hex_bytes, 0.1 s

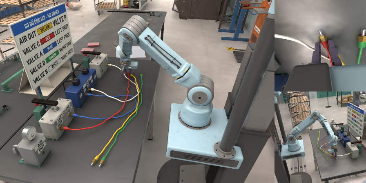R -73 672 1178, 2 97 26, 100 -1 -4, 20. Base. Camera 692, 0 58 82, 100 0 0

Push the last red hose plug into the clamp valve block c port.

800800800800800800FCA800800800
